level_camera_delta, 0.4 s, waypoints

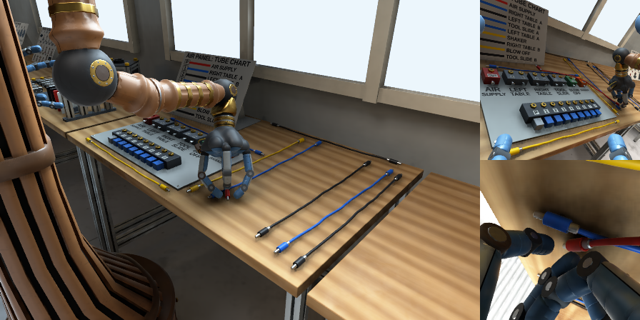R -36 480 779, 5 80 -60, 100 0 9, 28, tips 0 -22 175, -25 0 113, 0 25 179, 15 0 150. L -664 261 1171, 98 -1 19, 5 -95 -32, 195, tips 0 110 179, 110 0 179, 0 -110 179, -110 0 179. Camera 505, 0 44 90, 100 0 0

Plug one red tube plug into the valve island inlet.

R499507511500500500499t500500500i499500500m500500500r503500497 L500500500500500500500
